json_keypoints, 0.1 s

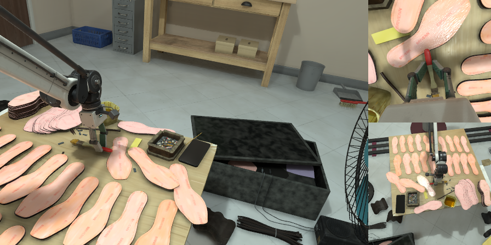R 865 40 23, 3 -17 -98, -99 -14 0, 15. Base. Camera 230 -516 625, 81 32 -50, 42 -90 11
{"arm": {"points": [861.9, 60.7, 141.1, 882.6, 42.7, 23.0, 847.6, 37.6, 22.9]}, "base": [0.0, 0.0, 0.000]}

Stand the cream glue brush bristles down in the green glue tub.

{"arm": {"points": [867.8, 72.1, 176.6, 888.2, 48.3, 60.3, 868.8, 43.5, 59.6]}, "base": [0.1, -0.3, 0.000]}
